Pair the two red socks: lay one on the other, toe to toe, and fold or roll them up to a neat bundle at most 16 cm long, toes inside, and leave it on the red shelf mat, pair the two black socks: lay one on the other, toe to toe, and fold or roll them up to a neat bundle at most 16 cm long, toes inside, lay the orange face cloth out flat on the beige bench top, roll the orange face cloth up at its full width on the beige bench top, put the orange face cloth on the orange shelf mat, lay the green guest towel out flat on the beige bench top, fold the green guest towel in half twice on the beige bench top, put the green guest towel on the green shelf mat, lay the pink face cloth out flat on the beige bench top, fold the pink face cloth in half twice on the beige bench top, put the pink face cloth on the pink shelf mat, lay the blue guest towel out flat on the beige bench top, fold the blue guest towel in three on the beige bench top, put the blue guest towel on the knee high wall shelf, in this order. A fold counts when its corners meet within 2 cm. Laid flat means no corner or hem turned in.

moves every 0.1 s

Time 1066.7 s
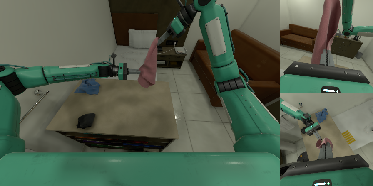C548 R519549378440577523535500594002e601576325 L498588372599511509509500400002e371554314 E500550

R513521502500497500500 L487503508499499515500
R514525503500498500500 L488504510498499516500
R515528503500498501500 L489504510498499516500
R515529503501497501500 L489504511498498516500
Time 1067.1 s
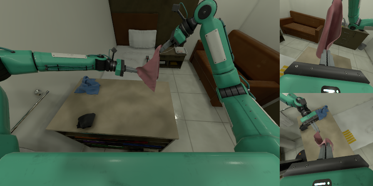C548 R526560380438576520531500595002e606584321 L492590377593535510511500401002e374536315 E500550

R513529503501497501500 L489505511498498516500
R512529503501497500500 L489505510499499515500
R510529503502496499500 L490504509502501513500
R507529503504495499500 L492503508504504512500
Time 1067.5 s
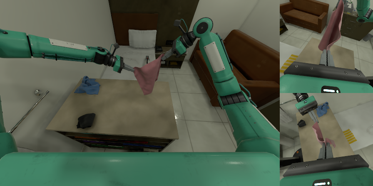C548 R531572381437576518527499596002e610591315 L487592381584552511513501401002e382521316 E500550

R505528503506494499500 L494503508505506511500e517489506
R504528503506493498500 L496504506505506511500e514495506
R503527503506493498500 L496504506506506511500e512498506
R503527503506493498500 L495503506506506511500e511498506
